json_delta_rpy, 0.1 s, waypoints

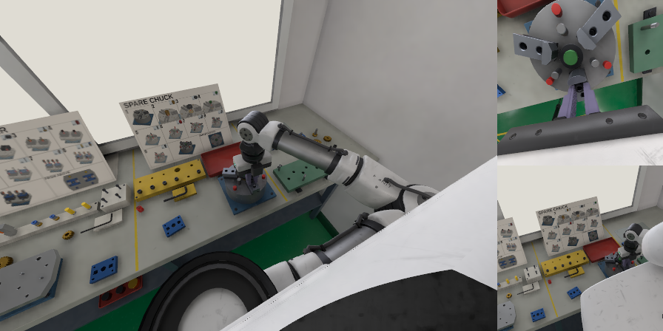R 549 -197 976, 0 0 -100, -6 -100 0, 15. Base. Head -26 49. Camera 240 -34 1449, 60 -29 -75, -44 -90 0

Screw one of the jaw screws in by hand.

{"arm": {"position": {"x": -0.5, "y": 1.6, "z": -1.0}, "rotation": {"roll": 0.3, "pitch": -0.1, "yaw": -14.0}, "grip": 0.00}, "base": {"forward": 0.1, "left": -0.4, "turn_left": 0.0}, "head": {"pan": 0.3, "tilt": 0.0}}
